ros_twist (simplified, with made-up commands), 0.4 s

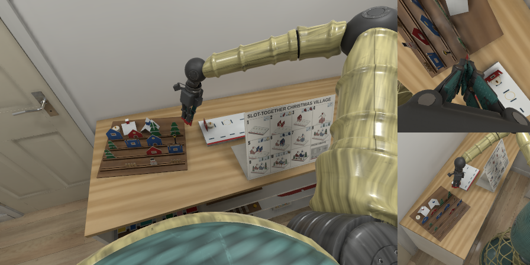R 703 -229 160, 6 18 -98, 40 -90 -14, 2. Base. Head -24 49. Camera 122 -32 742, 61 -26 -75, -40 -92 0

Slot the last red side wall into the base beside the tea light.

twist: {linear: {x: 0.018, y: -0.229, z: -0.036}, angular: {x: 0.14, y: 0.05, z: -0.45}}
gripper: {position: 0.000}
cmd_vel: {linear: {x: 0.000, y: 0.000}, angular: {z: 0.000}}
head: {pan: 0.00, tilt: 0.00}
